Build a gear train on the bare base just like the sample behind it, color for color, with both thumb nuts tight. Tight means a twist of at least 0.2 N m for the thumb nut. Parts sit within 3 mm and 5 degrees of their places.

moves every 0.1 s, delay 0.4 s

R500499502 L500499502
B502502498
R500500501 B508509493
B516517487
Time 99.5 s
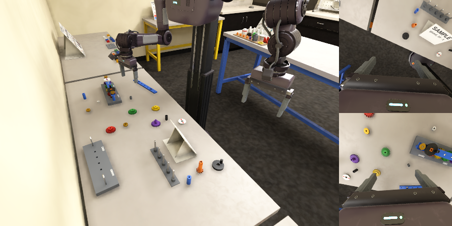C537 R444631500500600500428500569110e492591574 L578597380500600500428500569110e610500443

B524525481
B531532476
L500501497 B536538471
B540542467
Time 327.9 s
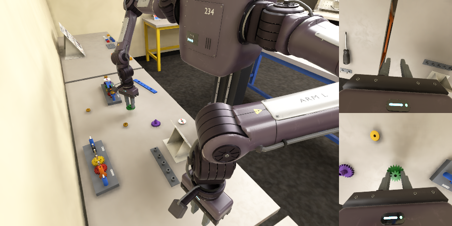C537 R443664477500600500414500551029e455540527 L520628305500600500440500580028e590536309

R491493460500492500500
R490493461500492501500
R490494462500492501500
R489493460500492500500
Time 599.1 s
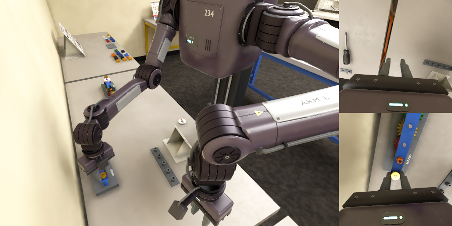C537 R438660357501600500565499576024e480594435 L520628305500600500440500580028e590537309

R500499502500502500500
hold
hold
hold
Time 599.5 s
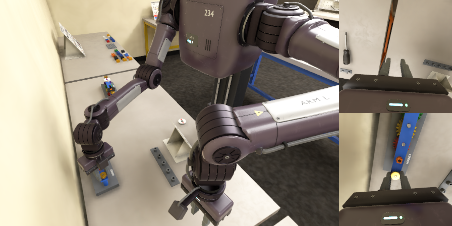C537 R438660357501600500566499575024e480594436 L520628305500600500440500580028e590537309

R500499502500502500500
R500499502500503500500
R501499502500503500500
R501499502500503500500
hold
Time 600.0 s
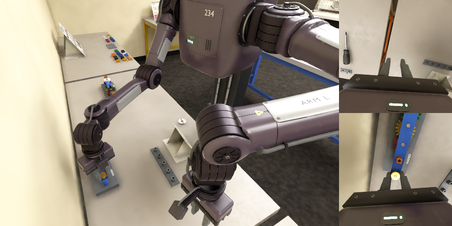C537 R438660357501600500567499574024e480594435 L520628305499600500440500580028e590537309

R501499502500502500500
hold
hold
R500499502500502500500
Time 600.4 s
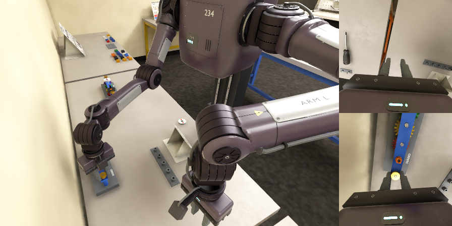C537 R438660357500600500570499571024e480594436 L520629305500600500440500580028e590537309

hold
R500499502500502500500
R500499502500502500500
R501499502500502500500
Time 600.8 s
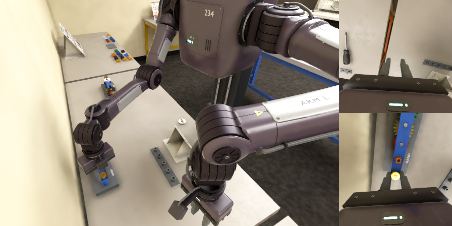C537 R438660357500600500571499571024e480594436 L520628305499600500440500580028e590537309

R501499502500502500500
hold
hold
R501499502500501500500
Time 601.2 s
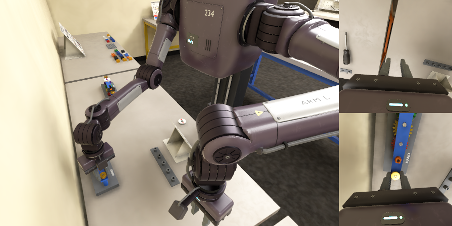C537 R438660357500600500572499569024e480594436 L520628305499600500440500580028e590537309

R501499502500502500500
hold
R501499502500503500500
hold
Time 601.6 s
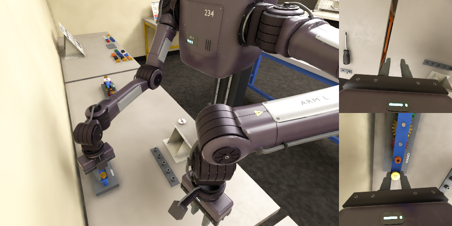C537 R438660357500600500573499568024e480594436 L520628305500600500440500580028e590537309

R500499502500503500500
R500499502500503500500
R501499502500503500500
hold
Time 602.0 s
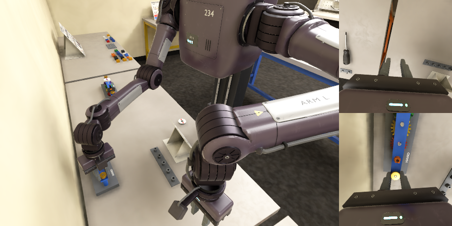C537 R438660357500600500575500566024e481595436 L520628305499600500440500580028e590537309

R501499502500502499500
R501499502500503499500
R500499502500503500500
R500499502500503500500
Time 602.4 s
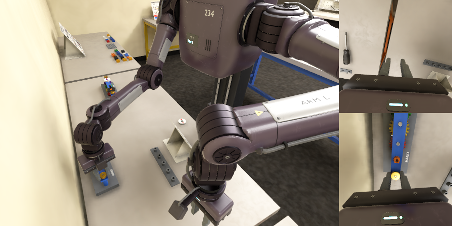C537 R438660357500600500578500563024e481595436 L520628305500600500440500580028e590537309

R500499502500503500500
R500499502500502500500
R500499502500502500500
R500499502500503500500
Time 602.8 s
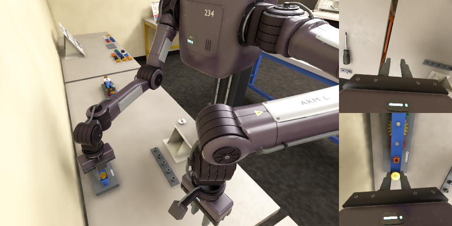C537 R438660357501600500580499560024e481595436 L520628305499600500440500580028e590537309

R500499502500503500500
R501499502500502500500
R501499501500502500500
R501499501500502500500
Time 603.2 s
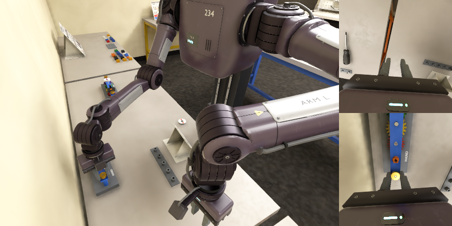C537 R438660357501600500582499557024e481595436 L520628305499600500440500580028e590537309

R501499502500503500500
R501499502500503500500
R500499502500502500500
R500499502500502500500
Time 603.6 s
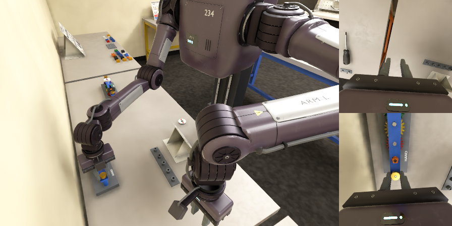C537 R438660357501600500584499554023e481595436 L520628305500600500440500580028e590537309

R500499502500503500500
hold
hold
hold
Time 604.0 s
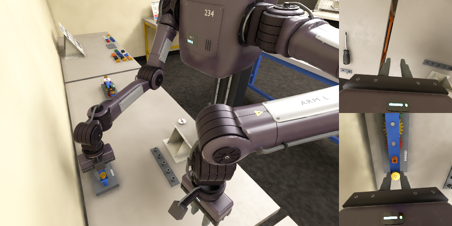C537 R438660357501600500585499552023e482595436 L520628305499600500440500580028e590537309

hold
hold
hold
hold
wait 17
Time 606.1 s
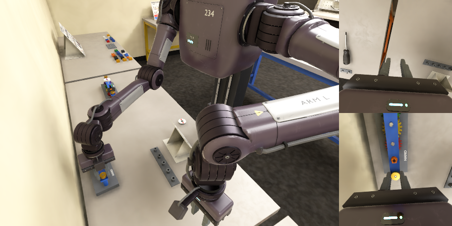C537 R438660357501600500586499550023e482595436 L520628305499600500440500580028e590537309

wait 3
R501499501500501500500
R501499501500502500500
R501499502500503500500
R501499502500503500500
hold
R501499502500502500500
hold
hold
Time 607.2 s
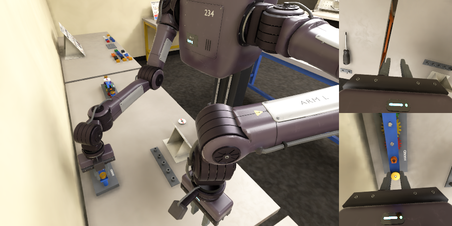C537 R438660357500600501588499548023e482595436 L520629305500600500440500580028e590537309

hold
R500499502500502500500
hold
hold
R501499502500502500500
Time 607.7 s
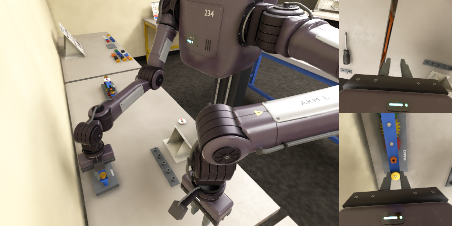C537 R438660357500600501588499547023e482595436 L520628305500600500440500580028e590537309

hold
hold
hold
R501499502500502500500
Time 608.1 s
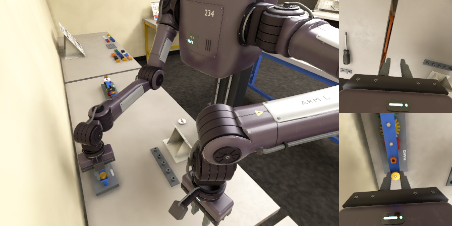C537 R438660357500600501589499545023e482595436 L520628305499600500440500580028e590537309

hold
hold
R501499502500502500500
hold
hold
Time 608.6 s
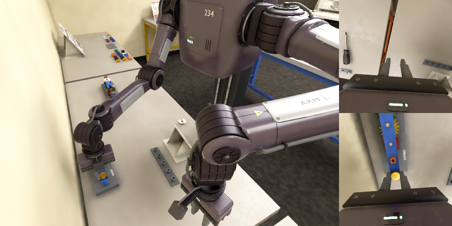C537 R438660357500600501590500544023e482595436 L520628305500600500440500580028e590537309

R501499502500502499500
R501499502500503499500
R501499502500504500500
hold
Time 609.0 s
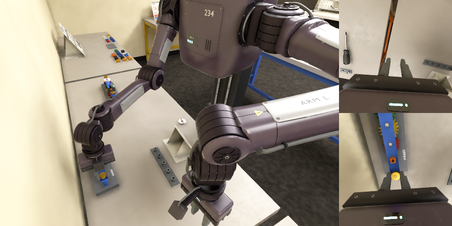C537 R438660357500600501590500543023e482595436 L520628305500600500440500580028e590537309

R501499502500502500500
R501499502500502500500
hold
R501499502500502500500
